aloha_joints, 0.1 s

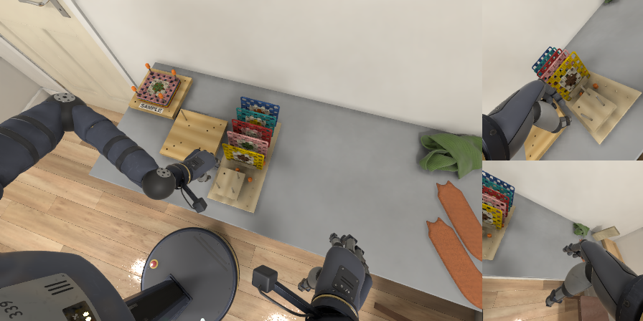R joints 52 74 -51 139 53 -81 61, 432 -264 308, 0 0 -100, 100 0 0, 96, tips 15 -12 123, 21 106 124, 4 106 125, -13 107 122, -28 104 102. L joints 53 37 -90 123 11 -89 92, 442 94 132, 8 1 -100, -100 -6 -8, 12, tips 15 -28 124, 15 -66 125, 7 -44 74, -10 -40 66, -21 -39 60. Torso joints 789. Base. Camera 368 -139 794, 23 27 -93, 67 -74 -5
[0.921, 0.653, -1.571, 2.155, 0.197, -1.546, 1.602, 0.13, 0.015, -0.028, 0.124, 0.015, -0.066, 0.125, 0.007, -0.044, 0.074, -0.010, -0.040, 0.066, -0.021, -0.039, 0.060, 0.915, 1.288, -0.884, 2.426, 0.931, -1.415, 1.070, 1.00, 0.015, -0.012, 0.123, 0.021, 0.106, 0.124, 0.004, 0.106, 0.125, -0.013, 0.107, 0.122, -0.028, 0.104, 0.102, 0.789, 0.000, 0.000, 0.000]

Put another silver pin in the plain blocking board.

[0.890, 0.587, -1.585, 2.121, 0.161, -1.573, 1.619, 0.13, 0.015, -0.027, 0.124, 0.015, -0.066, 0.125, 0.006, -0.044, 0.074, -0.010, -0.040, 0.066, -0.021, -0.039, 0.059, 0.915, 1.287, -0.885, 2.426, 0.930, -1.415, 1.071, 1.00, 0.015, -0.012, 0.123, 0.021, 0.106, 0.124, 0.004, 0.106, 0.125, -0.013, 0.107, 0.122, -0.028, 0.104, 0.102, 0.789, 0.000, 0.000, 0.000]
